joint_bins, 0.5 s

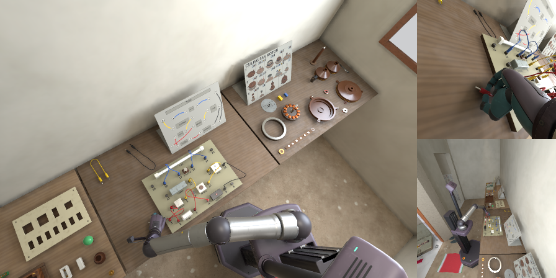R joints -76 78 10 50 -52 68 128, 284 594 2, 2 4 -100, 93 -37 0, 1, tips 18 35 106, 18 57 108, 7 45 64, -10 42 57, -21 41 52. Torso joints 730. Base. Camera 162 458 1323, 35 -21 -91, -32 -94 9

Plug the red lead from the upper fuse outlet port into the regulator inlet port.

128 125 128 130 129 129 127 0 128 128 128 128 128 128 128 128 128 128 128 128 128 128 128 128 128 128 128
